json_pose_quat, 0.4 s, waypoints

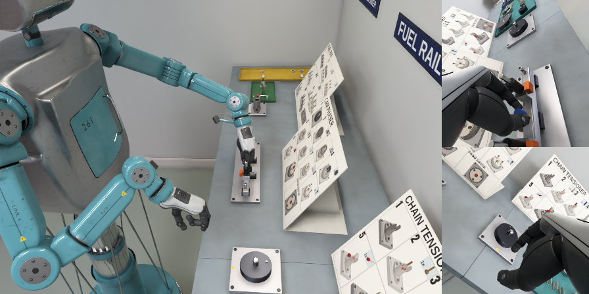R 400 -171 1022, 0 0 -100, 100 0 0, 22, tips 15 21 124, 15 73 125, 6 43 74. L 514 207 936, -1 -1 -100, -45 89 0, 1, tips 16 -36 124, 16 -59 125, 7 -44 63. Base. Camera 579 -750 1704, -13 80 -58, 99 12 -6
{"right": {"position": [0.400, -0.171, 1.022], "rotation": [0.001, 0.707, 0.708, 0.001], "gripper": 0.022, "thumb": [0.015, 0.021, 0.124], "index": [0.015, 0.073, 0.125], "middle": [0.006, 0.043, 0.074]}, "left": {"position": [0.514, 0.207, 0.936], "rotation": [0.005, 0.231, -0.973, 0.002], "gripper": 0.001, "thumb": [0.016, -0.036, 0.124], "index": [0.016, -0.059, 0.125], "middle": [0.007, -0.044, 0.063]}, "base": [0.000, 0.000, 0.000]}

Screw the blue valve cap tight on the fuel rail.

{"right": {"thumb": [0.015, 0.022, 0.124], "middle": [0.006, 0.043, 0.075]}, "left": {"position": [0.516, 0.207, 0.937], "rotation": [0.003, 0.370, -0.929, -0.001], "gripper": 0.002, "thumb": [0.016, -0.035, 0.124], "index": [0.016, -0.061, 0.125], "middle": [0.007, -0.045, 0.064]}}
